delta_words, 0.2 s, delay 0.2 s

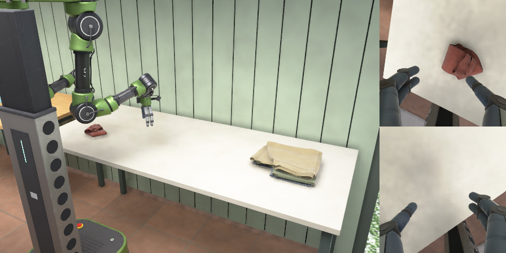R -247 679 1701, 0 100 0, 38 0 -92, 100, tips 0 -59 146, 12 58 147, -12 58 147. L -646 724 1929, -16 99 3, 97 16 -18, 89, tips 0 54 145, 12 -53 146, -12 -52 146. Base. Camera 856, -1 39 92, 100 2 0

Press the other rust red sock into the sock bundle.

R right 0 open 1t500500500i500500500m500500500 L right 40 down 28 near 7 cw 8 open 3t500502499i500498500m500498500 B500500500
